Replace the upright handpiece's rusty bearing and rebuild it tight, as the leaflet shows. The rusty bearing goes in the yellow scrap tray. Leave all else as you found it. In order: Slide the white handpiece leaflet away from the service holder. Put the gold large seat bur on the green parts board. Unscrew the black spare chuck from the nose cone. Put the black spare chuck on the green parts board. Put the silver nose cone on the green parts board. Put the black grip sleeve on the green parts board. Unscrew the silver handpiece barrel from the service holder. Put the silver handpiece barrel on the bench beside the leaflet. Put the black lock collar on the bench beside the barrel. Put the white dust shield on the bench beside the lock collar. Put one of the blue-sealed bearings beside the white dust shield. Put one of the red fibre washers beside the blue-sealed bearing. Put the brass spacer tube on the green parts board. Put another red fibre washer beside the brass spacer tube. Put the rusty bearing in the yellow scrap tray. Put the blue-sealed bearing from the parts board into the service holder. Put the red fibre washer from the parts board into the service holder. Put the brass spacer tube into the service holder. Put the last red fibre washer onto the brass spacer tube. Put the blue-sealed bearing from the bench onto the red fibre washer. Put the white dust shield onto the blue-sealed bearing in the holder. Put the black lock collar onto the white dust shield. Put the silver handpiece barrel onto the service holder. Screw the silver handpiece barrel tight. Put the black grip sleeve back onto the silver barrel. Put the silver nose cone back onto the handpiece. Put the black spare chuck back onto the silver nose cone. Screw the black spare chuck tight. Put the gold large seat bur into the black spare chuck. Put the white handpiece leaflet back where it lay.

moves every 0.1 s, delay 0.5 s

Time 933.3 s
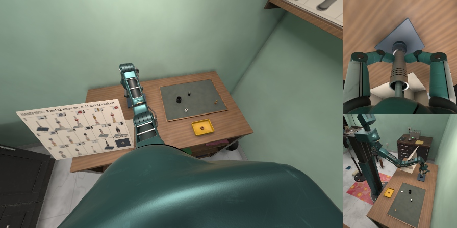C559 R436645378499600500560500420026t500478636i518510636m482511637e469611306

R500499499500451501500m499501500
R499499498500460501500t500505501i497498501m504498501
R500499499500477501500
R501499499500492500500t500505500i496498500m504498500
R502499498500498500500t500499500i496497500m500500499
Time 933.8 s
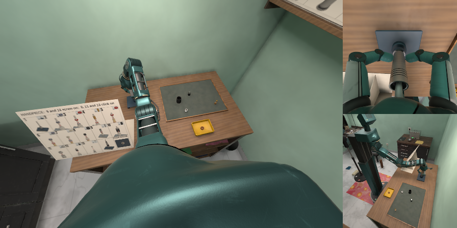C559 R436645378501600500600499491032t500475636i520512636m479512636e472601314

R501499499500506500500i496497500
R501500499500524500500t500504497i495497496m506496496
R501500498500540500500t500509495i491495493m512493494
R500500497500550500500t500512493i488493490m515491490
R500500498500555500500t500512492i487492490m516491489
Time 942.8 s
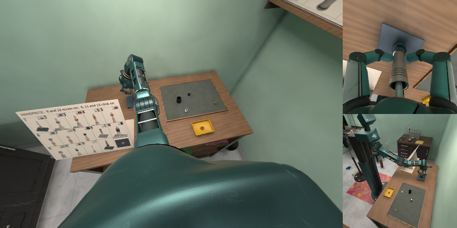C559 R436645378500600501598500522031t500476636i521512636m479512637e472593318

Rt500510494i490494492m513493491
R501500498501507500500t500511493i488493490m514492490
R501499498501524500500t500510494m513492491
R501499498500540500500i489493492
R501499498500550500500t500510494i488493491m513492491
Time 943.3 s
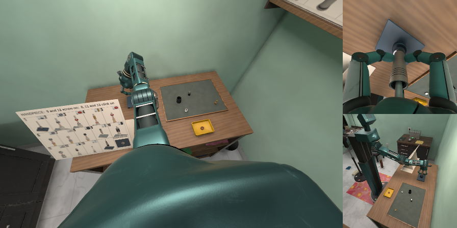C559 R436645378500600500596500529024t500478637i516509637m482510637e471589319

R500499498500555500500t500512493i486492489m515491489
R500499499501558500500t500513492i485491488m517490487
R500499499501557500500t500512493i486492489m515490489
R500499499501539500500t500505497i494496496m507496496
R500499500501517501500t500499500i500500501m500500501
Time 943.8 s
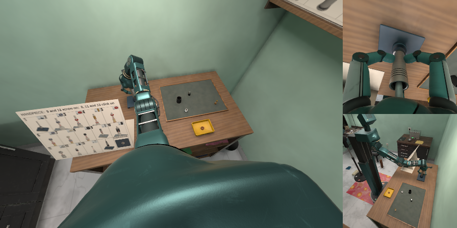C559 R436645378500600499598500482022t500480636i516509636m483510636e472602313

R500499500500503500500i501501500m499501500
R500500499500498500500t500498500i502501500
R500500499500480499500t500498500i502501499m499501499
R500501499500459500500t500496499i503502499m498501499
R501500499499446500500t500498500
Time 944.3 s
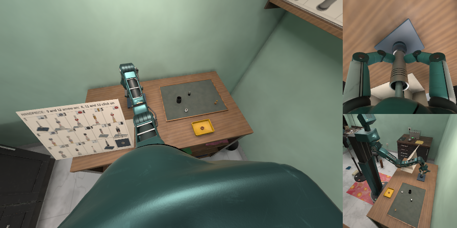C559 R436645378500600500559500419023t500479636i516509636m482510637e469611306

R501500499499444500500i503501500m498501500
R501499499500446501500
R500499499500450501500
R500499498500460501500t500505500i497498500m504498500
R500499498500477500500t500506500
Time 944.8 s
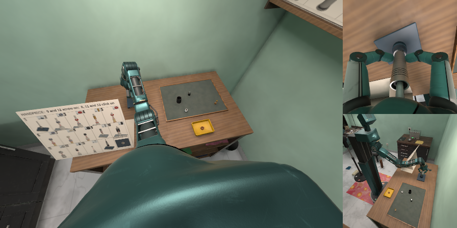C559 R436645378501600500589499454031t500475636i520511636m480512636e471607310

R501500498500492500500i496498500m504498500
R501500499500498500500t500499500i496498501
R502500499500506500500i496498501m500500499
R502500499500523500500t500504497i496498497m506497496
R501500498500538500500t500510494i490494492m512493492
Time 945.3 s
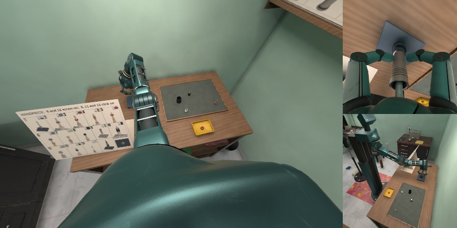C559 R436645378500600500596500527027t500479637i519511636m481511636e472591319

R500500498500548500500t500512493i489493490m514492491
R500499498500554500500t500512493i488493490m514491490
R500499498501558500500t500513492i486492489m516490489
R500499498501558500500m515491489
R500499499501542501500t500506497i493496496m507495496
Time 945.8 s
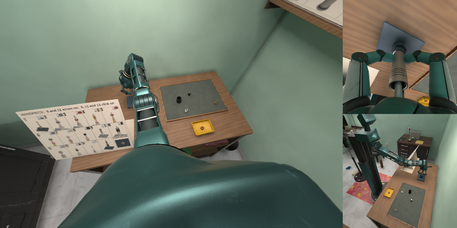C559 R436645378500600500600500501023t500479636i516509636m483510635e472598315

Rt500499500i500500501m501500500
Ri501501500m499500500
R500499499500499499500t500498500m499501500
R500500499500483499500t500498499i502501499m498501499
R500500499500462499500t500497499i502501499m498501499
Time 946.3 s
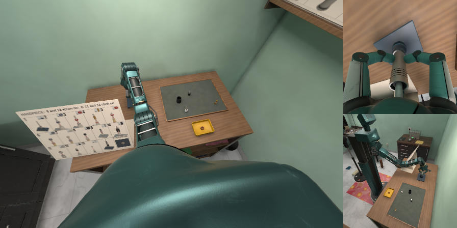C559 R436645378500600500561500421022t500480636i516509635m483510636e470611306

R501500499499447500500t500498500i502501500
R501500499499443500500i503502500
R501500499500446501500
R500499499500451501500i502501501m499500501
R500499499500458501500t500505501i497498501m502499501
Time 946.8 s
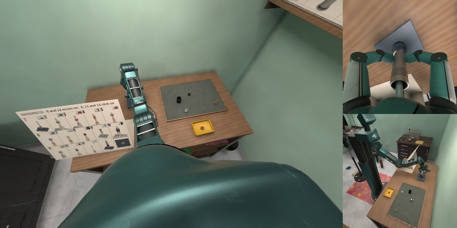C559 R436645378501600500577500436029t500476636i518511635m480512636e471610307

R500499499500475501500m503498501
R501500498500490500500t500505500i496498500m504498500
Rt500499500i496497500m504498500
R501499499500505500500i496497500m500500499
R501499499500521500500t500504497i495497496m505497496
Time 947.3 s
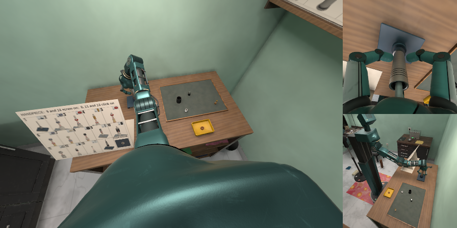C559 R436645378500600501598500520031t500476636i521512636m479512636e472593318

R501500498500536500500t500510494i489494491m512493492
R500500497500547500500t500515491i485491487m518489487
R500499498500554500500t500514491
R500499498500558501500
R500499499501559501500m516490488
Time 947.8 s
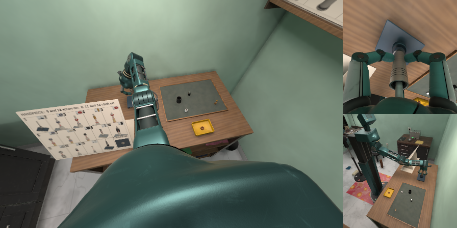C559 R436645378500600500598500518024t500478637i516509637m482511636e472594317

R499499499501544500500t500506496i492495495m508495495
Rt500499500i499500500m501500500
Ri501500500m499500500
Rt500498500i501501500m499501500
Rt500498499i502501499m498501499
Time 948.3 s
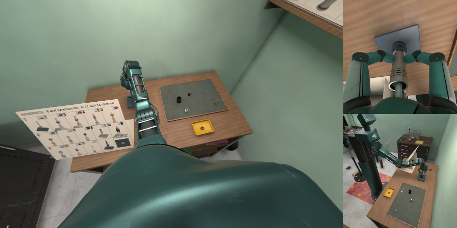C559 R436645378500600499573500431022t500479636i515509636m483510636e470610307

R500500499t500497499i502501499m498501499
Rt500498500i502501499m498501499
Rm499501500
Ri502501500
R501500499i502501501
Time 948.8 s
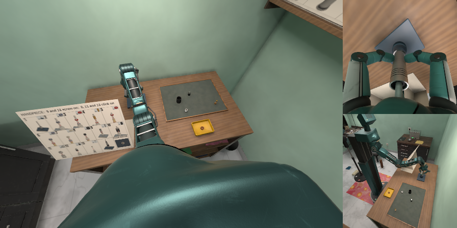C559 R436645378500600500559500419027t500477636i518510636m481511636e469611306

Ri502501501m499500501
hold
R501500499
hold
R501500499500495500500
R500500499500475500500
R500500499500455500500
R501500499500445500500
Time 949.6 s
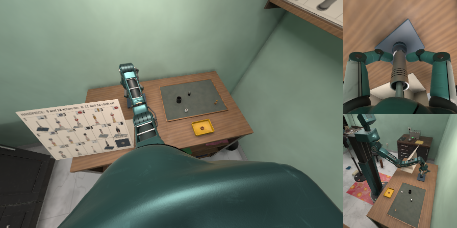C559 R436645378500600500559500420033t500475636i521512636m479512636e469611306

R501499500500445501500
R500499499500449501500
R500499499500453501500
R500499499500464500500t500505500i496498500m504498500
R501499499500481500500
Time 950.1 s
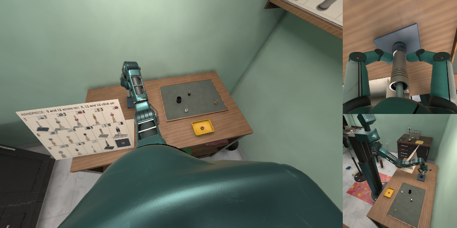C559 R436645378501600500591499460033t500475636i521512636m479512636e472606310

R501499498500494500500t500505500i496498500m504497500
Rt500498500i496498500m501500500
R501500499500509500500i496498500
R501500499500526500500t500500499i499500500m501499499
R501500498500540500500t500507497i494496495m508495495
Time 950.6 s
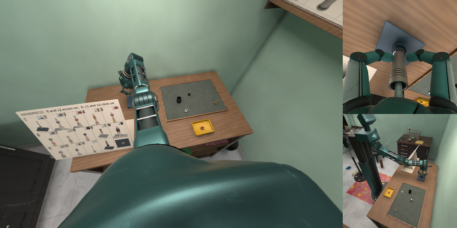C559 R436645378500600500596500528027t500478636i519511636m481511637e471590319

R500500497500550500500t500512494i487493490m515491490
R500500498500555500500t500515491i483490486m518489486
R500499498501558500500i484491487
R499499499501556501500t500511493i487492490m515492490
R499499500501537501500t500504498i495497497m506497497
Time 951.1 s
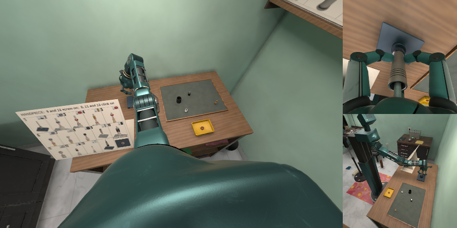C559 R436645378500600500600500498024t500478636i515509636m482510636e472599315

Rt500499500i501500500m500500501
Rt500498500m499501500
R500500500500496499500t500498500i502501500m498501500
R500500499500478499500t500497500m498501499
R500500499500458499500i502501499
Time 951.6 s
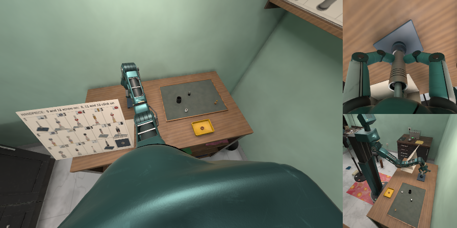C559 R436645378499600500560500420022t500479636i515509635m483510636e469611306

R501500499500446500500t500499500
R501500500500444501500
R500500499499447501500i503502501m499501500
R500499499499452500500
R500499499500461500500t500506500i497498501m504498500
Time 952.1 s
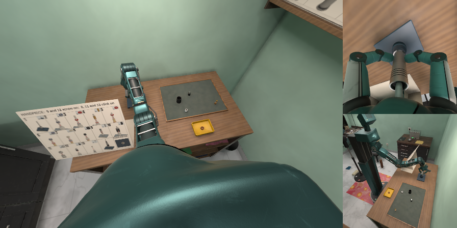C559 R436645378501600500579499439029t500475636i518510636m480512636e471609308

R501499498500478501500i496498500
R501499498t500505500i496498500
R502499498500499500500t500498500i496498500m499500500
R502499499500506500500t500503497i495497497m505497497
R501500499500522500500t500510493i489494491m513493491
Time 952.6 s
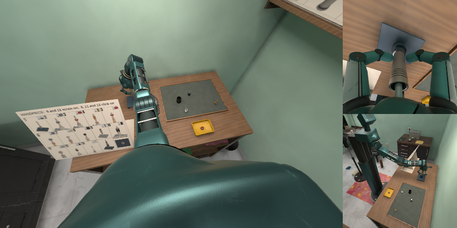C559 R436645378501600500598499522030t500476636i520511636m480512636e472592318

R501500498500538500500t500513492i487492489m515491489
R501499498501548500500t500510495i490494493m512493492
R500499498501554500500t500511494i489493492m513492491
R500499498500558500500t500512493i487492490m515491489
R500499499500558501500
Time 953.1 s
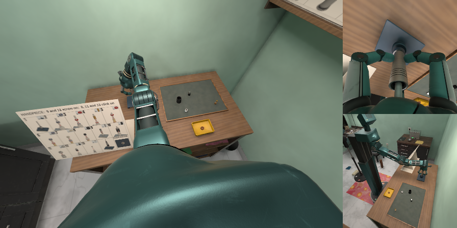C559 R436645378500600500599500517023t500479636i515509635m482510636e472594317

R500499499501542500500t500505497i494496496m507496496
R500499500501519500500t500499500i500500501m501500500
R500499500i501501500m499500500
R500499500500498500500t500498500i501501500m499501500
R500500499500482500500t500498500i502501499m499501499
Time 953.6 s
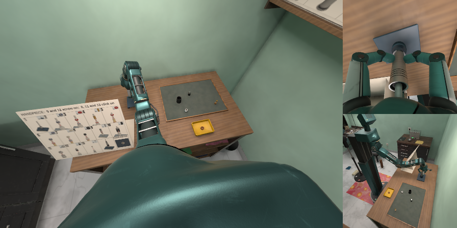C559 R436646378500600499571499430022t500479636i515509635m483510636e470610307

R500500499500461500500t500497500i502501499m498501499
R501500499500448500500t500498500i502501499
R501500499500444500500
R501500499500446500500i503502501
R500499499500451501500
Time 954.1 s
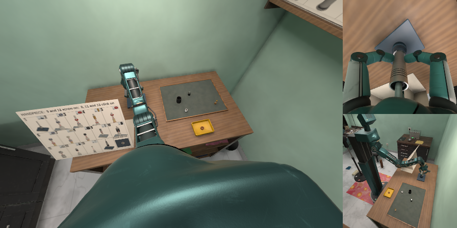C559 R436645378500600500565500424027t500477636i517510636m480511636e470611306

R500499499499459501500t500504500i498499501m502499501
R500499499499474500500t500506501m503498501
R501499498500489500500t500505500i496498500m504498500
Rt500499500i496498500m504497500
Ri496498500m500500499
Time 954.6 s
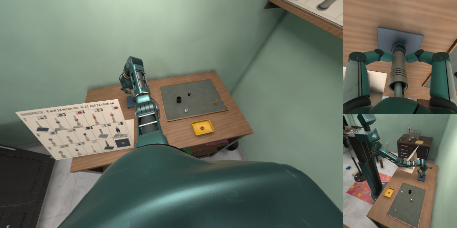C559 R436645378500600501600500506032t500475636i521512636m479512636e472598316

Rt500501499i499500500m501499499
Rt500508496i493496495m508495495
R500500498500504500500t500510495i491494493m511494494
R501500498500519500500t500508496i492495494m509495495
R501499498500535500500t500508495i491494493m510494493
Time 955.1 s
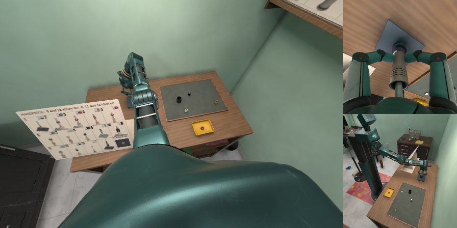C559 R436645378500600500596500529026t500477637i517510637m482511637e472590319

R501500498500547500500t500510494i489493492m512493492
R501500499500553500500t500511493i487492490m513492490
R501500499501557500500t500512492i485491489m515491489
R500500499501559500500t500513491i484490487m517490487
R500499499501547500500t500507496i491495494m509494494
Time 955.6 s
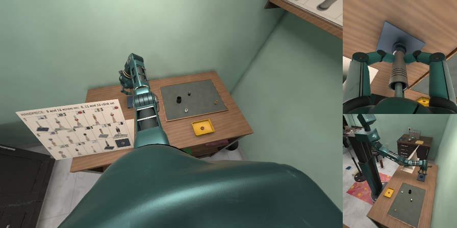C559 R436645378500600500600500505023t500479636i516509636m483510636e472597316

R500499500501524500500t500500501i499500500m501500500
Rt500499500i501500500m499500500
R500500500500499500500t500498500i502501500m499501500
R500500499500486500500t500497499m499501499
R500500499500465500500t500497499i502501499m498501499
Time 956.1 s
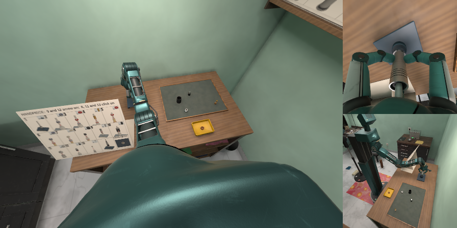C559 R436645378500600500563500422022t500479636i516509636m483510636e470611306

R501500499500449500500t500498500i502501500
R501500499499444500500i502501500
R501499499500446500500i503502501m499500501
R500499499500450501500
R500500499500456501500t500503500i499499501m501499501
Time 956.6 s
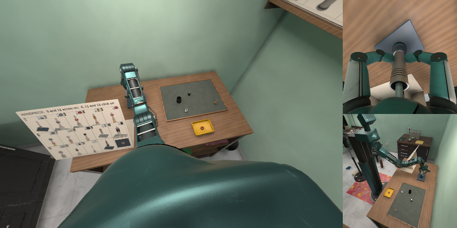C559 R436645378500600500574500433029t500476636i518510636m480512636e470610307

R500499499499471501500t500506500i496498500m504498500
R500499498500487500500m504498500
R501499498500497500500t500499500i496497500m504497500
R502500498500501500500i496498500m500500499
R502499499500516500500t500502498i497499498m503498498
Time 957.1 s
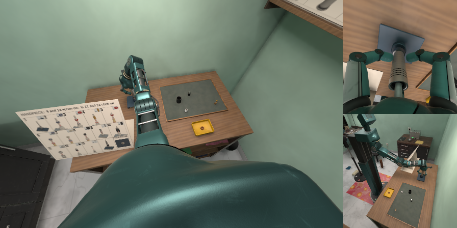C559 R436646378500600501598500517032t500476636i521512636m479512636e472594317

R501500499500533500500t500509495i491495493m510494493
R500500498500545500500t500513493i488493490m514492490
R500499498500552500500i488493491m514492490
R500499498501556500500t500513492i486492489m515491489
R500499499501558500500t500514491i485491488m517490487
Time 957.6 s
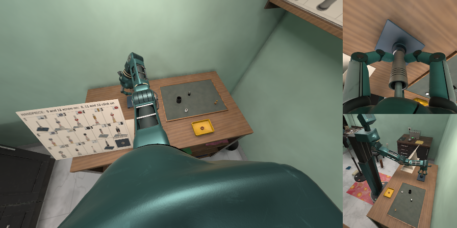C559 R436645378500600500598500521025t500477637i516509637m482510636e472592318

R499499499501550500500t500509495i490494493m511493493
R499499500501528500500t500501499i498499499m502499499
Rt500499500i501500500m499500500
R500499500500500500500t500498500i501501500m499501500
R500500500500490500500t500498500i502501500m499501500
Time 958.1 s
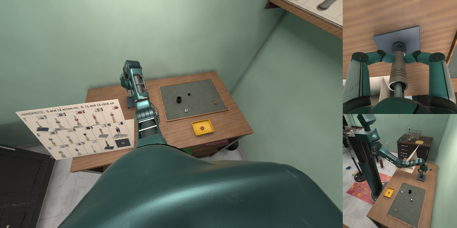C559 R436646378500600500577499436022t500479636i515509635m483510636e471609307

R500500499499470500500t500497500m498501500
R501500499499452500500t500498500i502501499m498501499
R501500499500444500500t500499500
R501500499500445501500i503502500
R500500499500449501500m499500501
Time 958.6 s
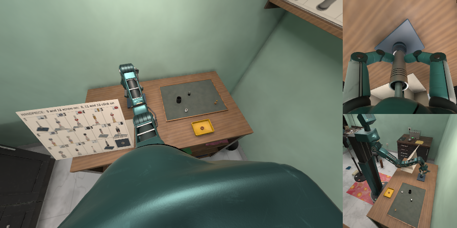C559 R436645378500600500562500422027t500477636i517510636m481511636e469611306

R500499499500454500500t500502500i500500501m500500501
R500499499500468500500t500506500i497498501m504498501
R500499498500485501500
R501500498500495501500t500499500i496498500m504497500
R502500498500499500500t500498500i496497500m500500499
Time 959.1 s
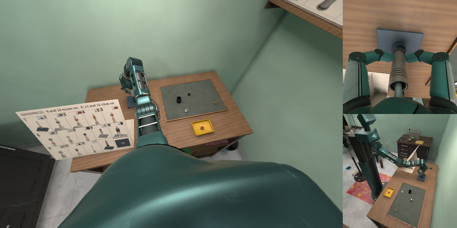C559 R436646378500600500600500499032t500475636i520512636m479512636e472599315

R502499499500512500500t500500499i499499500m502499499
R501500499500530500500t500507497i493496495m508495495
R500500498500543500500t500511494i489493491m514492491
R500500498500551500500t500512493i488493490m514492490
R500499498500556500500t500512493i487492490m515491489
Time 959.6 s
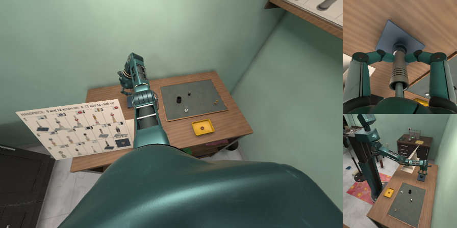C559 R436645378500600500596500529026t500477637i517510637m482511637e472590319

R500499499500558500500t500513492i486491489m516490488
R499499499501553500500t500510494i489493492m512492491
R499499500501532500500t500503499i497498498m504498498
Rt500499500i501500500m499500500
Rt500498500i501501500
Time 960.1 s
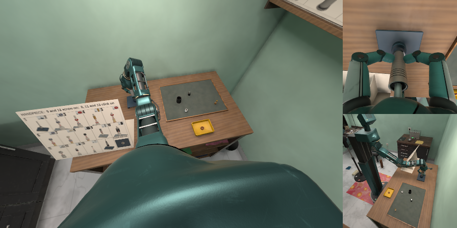C559 R436646378500600500590500456022t500479636i515509635m483510636e472607310

Rt500497500i501501500m499501500
R500500499t500497500i502501500m499501500
Ri502501499m499501499
Rm499501499
R501500499500495500500
